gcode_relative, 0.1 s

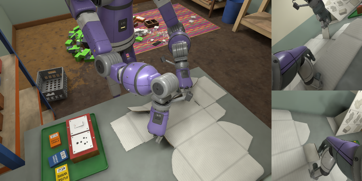R 579 -151 69, -20 29 -94, 55 -76 -35, 25, tips 16 16 107, 18 68 101, 6 44 74, -10 40 66. L 471 58 31, 14 -6 -99, -90 40 -16, 30, tips 17 -16 107, 16 -78 108, 6 -44 74, -10 -41 66. Base. Camera 820 -409 677, -58 35 -74, 54 84 -3

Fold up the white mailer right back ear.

T1 G91 G1 X-0.6 Y6.6 Z1.7 A-0.1 B-0.3 C3.2 S24.0
T2 G91 G1 X0.0 Y0.0 Z0.0 A0.0 B0.0 C0.0 S31.9
